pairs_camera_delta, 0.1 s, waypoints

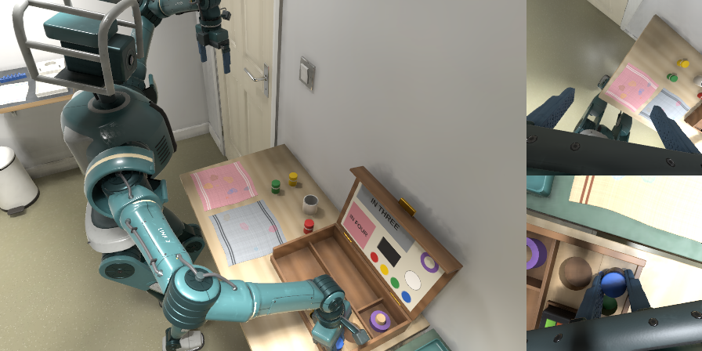R 183 420 852, 22 80 56, -57 57 -59, 30. L -163 -378 1153, 0 72 70, 72 48 -50, 110. Base. Camera 944, 0 -72 -70

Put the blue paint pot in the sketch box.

R: position x=+0 y=+4 z=+4 grip=-12 | L: position x=+0 y=+1 z=+0 | base forward=-1 left=+0 turn_left=+0.0
